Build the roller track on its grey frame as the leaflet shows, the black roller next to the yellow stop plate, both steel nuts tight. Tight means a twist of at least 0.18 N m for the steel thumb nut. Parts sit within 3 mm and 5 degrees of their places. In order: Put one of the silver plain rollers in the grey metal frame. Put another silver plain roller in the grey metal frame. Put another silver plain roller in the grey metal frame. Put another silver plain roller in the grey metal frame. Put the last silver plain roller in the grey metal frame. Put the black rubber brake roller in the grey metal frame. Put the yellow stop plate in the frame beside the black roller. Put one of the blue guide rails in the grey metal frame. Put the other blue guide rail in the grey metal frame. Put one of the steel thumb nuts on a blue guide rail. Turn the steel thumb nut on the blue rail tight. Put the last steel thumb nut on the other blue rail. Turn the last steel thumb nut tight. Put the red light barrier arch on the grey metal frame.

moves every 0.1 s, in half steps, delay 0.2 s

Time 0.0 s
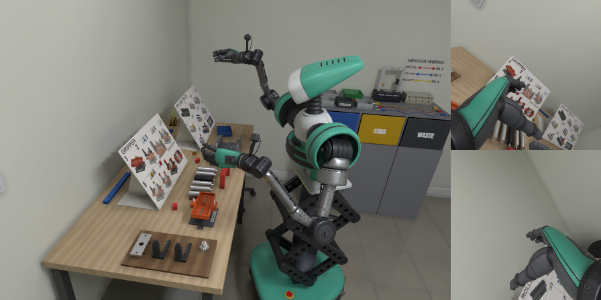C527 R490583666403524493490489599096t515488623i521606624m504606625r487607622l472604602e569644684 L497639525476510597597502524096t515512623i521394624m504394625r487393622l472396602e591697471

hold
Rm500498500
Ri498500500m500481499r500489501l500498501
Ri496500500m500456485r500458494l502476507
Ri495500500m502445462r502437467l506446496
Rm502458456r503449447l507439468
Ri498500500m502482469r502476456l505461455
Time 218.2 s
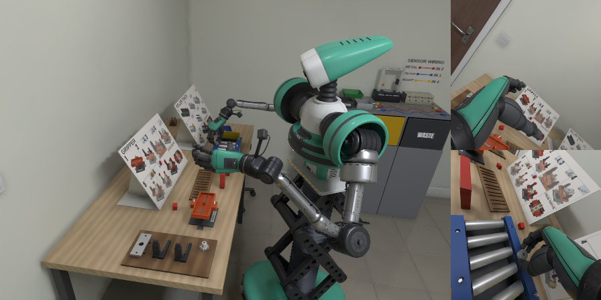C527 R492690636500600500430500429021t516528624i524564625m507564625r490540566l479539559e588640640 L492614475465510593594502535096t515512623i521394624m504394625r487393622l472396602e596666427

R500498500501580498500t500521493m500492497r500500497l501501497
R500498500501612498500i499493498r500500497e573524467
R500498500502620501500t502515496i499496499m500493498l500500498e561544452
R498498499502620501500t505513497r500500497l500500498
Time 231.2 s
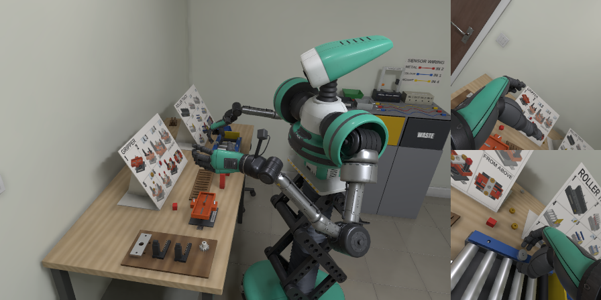C527 R493690636500600500404500527034t515522625i524571625m506572625r490540566l479539560e601649631 L492614475465510593594502535096t515512623i521394624m504394625r487393622l472396602e596666427

hold
Rt500504500i500497500m500497500
Rt500509500i500492500m500492500
Rt500513500i500488500m500488500
Rt500509500
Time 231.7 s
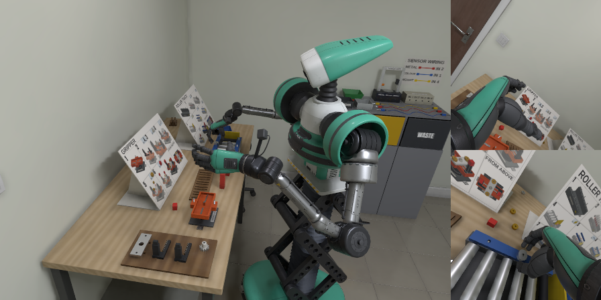C527 R493690636500600500404500527027t515526625i524568625m506568625r490540566l479539560e601649631 L492614475465510593594502535096t515512623i521394624m504394625r487393622l472396602e596666427

Rt500507498i499499499m500500499r500500499l500500499
R500500500t502517494i498495497m500498497r500500497l500500497
Rt503526488i498490495m500493494l501500497
Rt503526489m500491495r500500497
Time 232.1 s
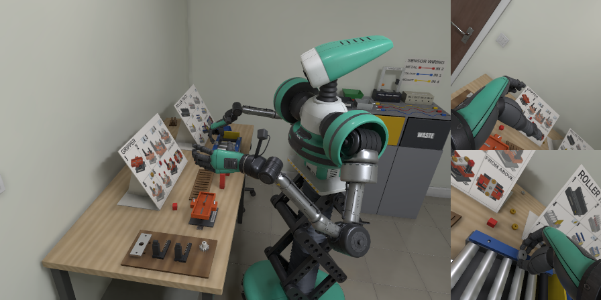C527 R493690636500600500404500527018t515530625i523564625m506563625r490540565l479539559e601649631 L492614475465510593594502535096t515512623i521394624m504394625r487393622l472396602e596666427

Rt503527489i498485495m499489496r500500497l501501497
hold
Rr500500497
Rm500490496r500501497l500500498
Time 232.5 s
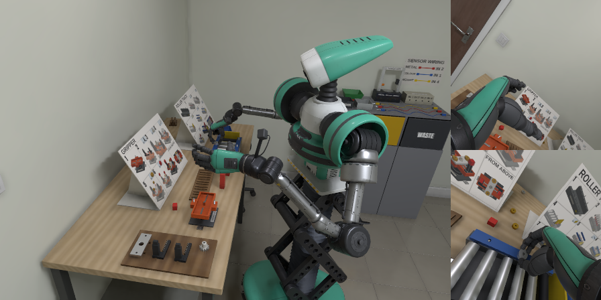C527 R493690636500600500404500527016t514531624i523563625m505561624r490540561l479540555e601649630 L492614475465510593594502535096t515512623i521394624m504394625r487393622l472396602e596666427

R497498501500510500500
R497498501500530500500t504528489r500501497l500500498
R498498499500546500500
R498498499500552500500e480522490
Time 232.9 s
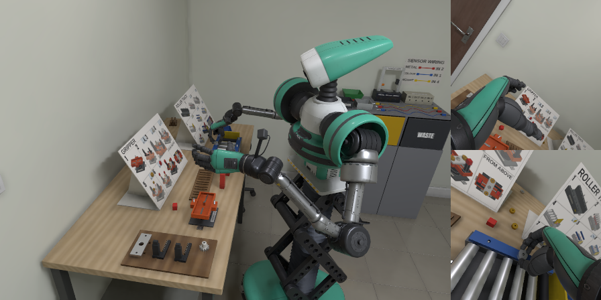C527 R493690636500600500406500535016t513531624i523563625m506561624r490541558l479540553e601650630 L493614475465510593594502535096t515512623i521394624m504394625r487393622l472396602e596666427

R499498502500554500500t508528490i498487496r500501499l500501499
R499498502500554500500
R499498502500554500500t512528489i498489496m499488495r500501499l500501499
R500498500501554498500
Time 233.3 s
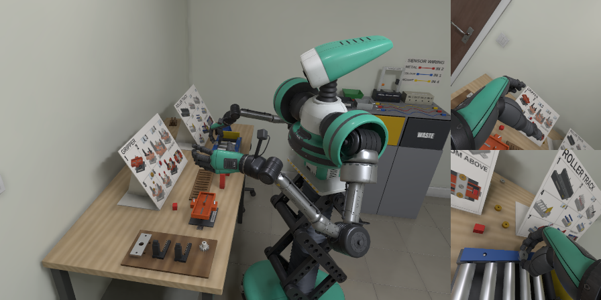C527 R493690635500600499424500565015t508531624i524561625m506562624r490542557l478541552e596655627 L492614475465510593594502535096t515512623i521394624m504394625r487393622l472396602e596666427

R500498500501554498500t516527489i497488496r500501499l500501499
R500498500501554498500e453518493
R499498502500544500500t519527489i497487495
R501498503
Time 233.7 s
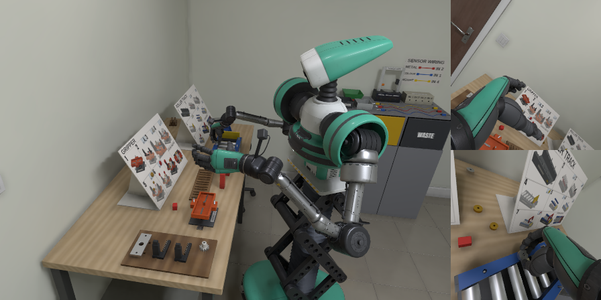C527 R493690635500600500451500587014t507533623i525561625m505562625r490543556l478542551e588660625 L492614475465510593594502535096t515512623i521394624m504394625r487393622l472396602e596666427

Rt517526490m500486494
hold
hold
R501508503501502498500t508514495i498494498m500492496
